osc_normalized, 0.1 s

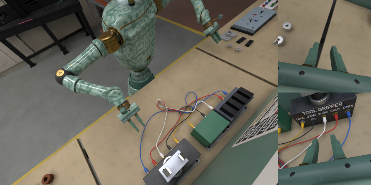R 459 -505 965, 77 -17 -62, -23 -97 -1, 28. L 546 351 952, 76 -10 -64, -13 -99 0, 28. Base. Camera 666 -606 1596, -45 35 -82, 78 60 -17

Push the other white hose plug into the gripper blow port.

done
